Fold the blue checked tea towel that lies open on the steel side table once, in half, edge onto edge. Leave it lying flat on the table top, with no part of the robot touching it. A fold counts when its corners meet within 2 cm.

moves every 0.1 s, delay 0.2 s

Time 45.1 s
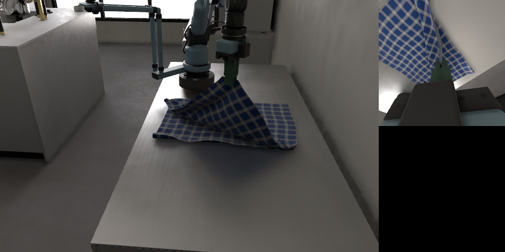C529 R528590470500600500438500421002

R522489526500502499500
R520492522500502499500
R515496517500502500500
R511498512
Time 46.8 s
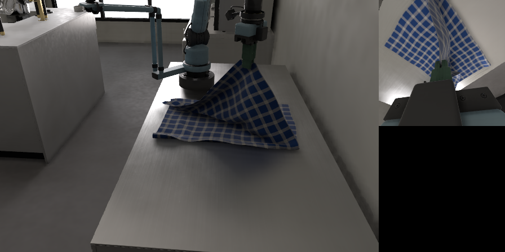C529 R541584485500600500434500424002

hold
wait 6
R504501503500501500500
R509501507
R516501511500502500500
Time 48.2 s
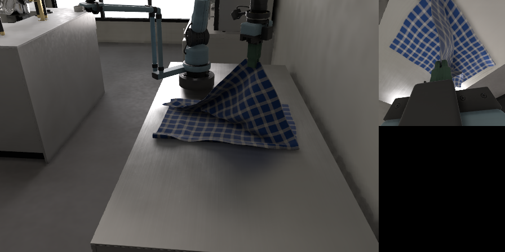C529 R547584489500600500433500426002

R527508525501503500500
R525512525501503499500
R524517525
R522521524500502500500
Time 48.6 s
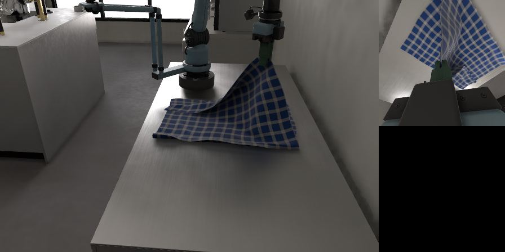C529 R558587499500600500430499429002

R521524524500503500500
R519526521500503500500
R518526519500503500500
R516524516
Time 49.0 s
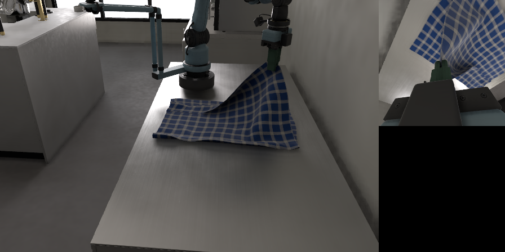C529 R567595509500600500427500431002

R512521513501502499500
R509517509
R506512506500502500500
R503507503
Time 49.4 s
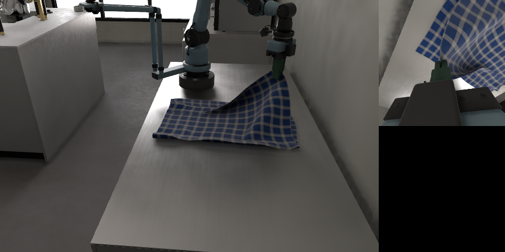C529 R574605516500600500425500433002

hold
hold
hold
hold
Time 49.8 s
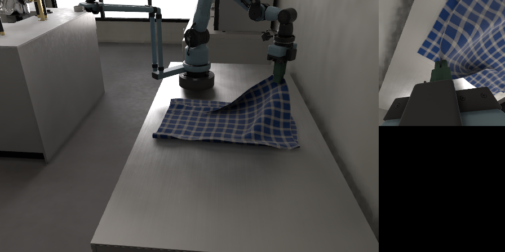C529 R575608518500600500424500435002

hold
R506534515
R512564528500501500500
R515563524
R516540510
R511520502501501500500
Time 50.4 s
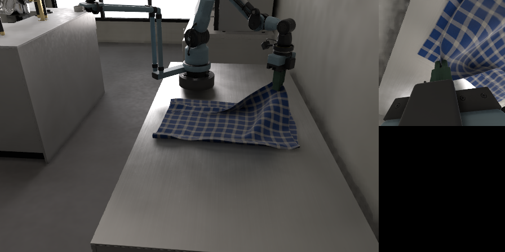C529 R578621523500600499424500435002

hold
hold
hold
hold
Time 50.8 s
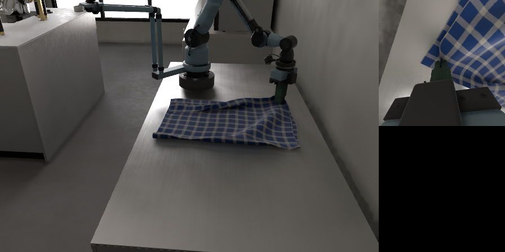C529 R582632526500600500423500436002

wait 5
R501500500
R504503499
R506505497
R506507497
R505507497
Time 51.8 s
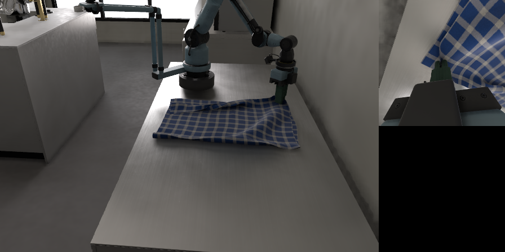C529 R582632526500600500423500436002

hold
hold
hold
R500500500500500500514
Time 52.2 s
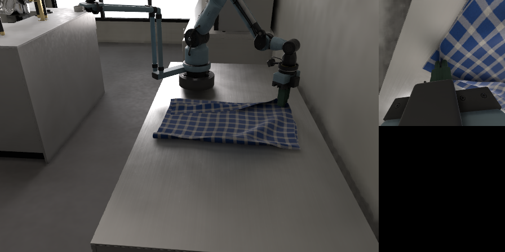C529 R584635524500600500423500436002

R500500500500500500512
hold
hold
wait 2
R500500501500500500517
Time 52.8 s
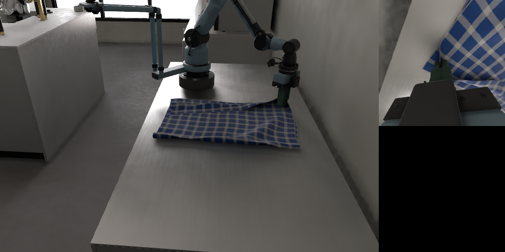C529 R584635524500600500423500436012

R503500503
R505500505500500500536
R507500505
R506500504
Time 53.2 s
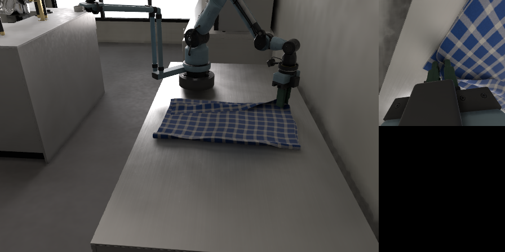C529 R585635525500600500423500436014

R504500503
R502500502
hold
hold
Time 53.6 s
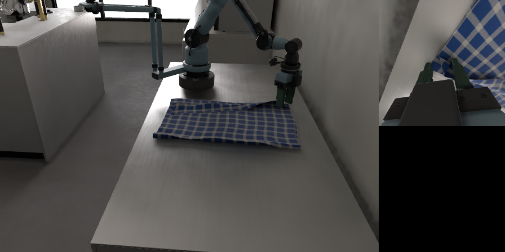C529 R587635527500600500423500436050

hold
R498501502500499500500
R496502504500497500500
R494502507500494500500
R492502508500492500500
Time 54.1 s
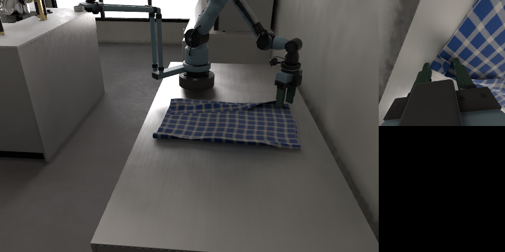C529 R587635527500600500424500436050

R490502510500489500500
R487502511500487500500
R485501511500484500500
R483500510500482500500
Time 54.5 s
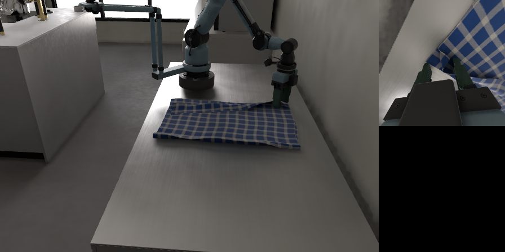C529 R584636530500600500431500428050

R482500508500482500500
R482500507500483500500
R482500505500484500500
R482499504500485500500
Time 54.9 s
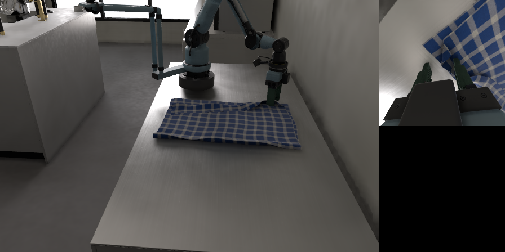C529 R577636534500600500450500413050

R482500503500486501500
R482500502500487501500
R481500501500488500500
R481500501500489500500
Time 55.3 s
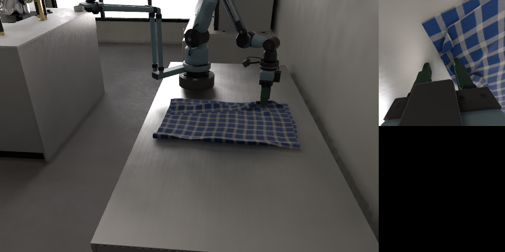C529 R570636536500600500471500404050

R484500501500491500500
R486500500500493501500
R489500500500495500500
R492500500500497500500
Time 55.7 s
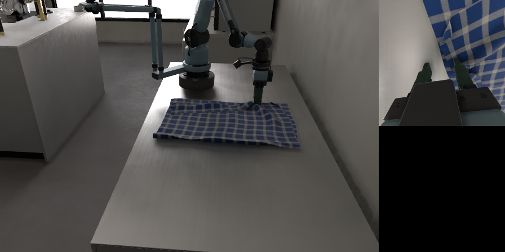C529 R562636536501600500486500401050

hold
hold
hold
hold
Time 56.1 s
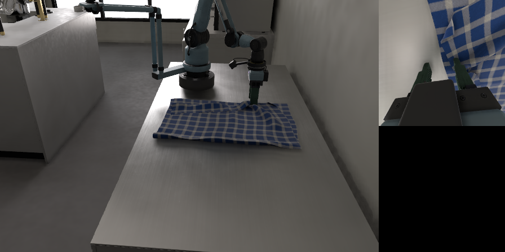C529 R559636536501600500491500400050

hold
R502500500
R504500500
R507501500
R509501500
R512500500
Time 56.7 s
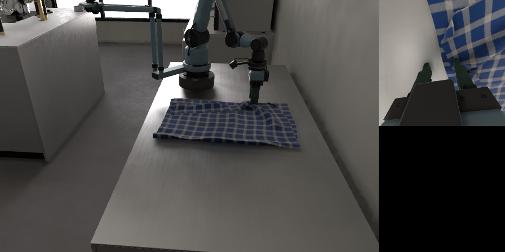C529 R560636536500600500491500400050

R514499501
R515500501
R515501500
R513501500
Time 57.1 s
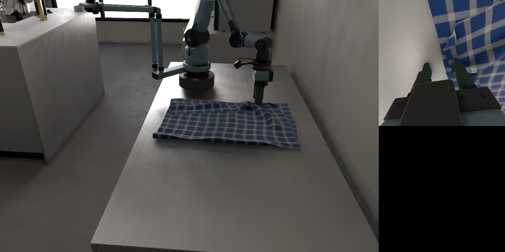C529 R564636536500600500491500400050

R511500500
R508500500
R505500500
hold
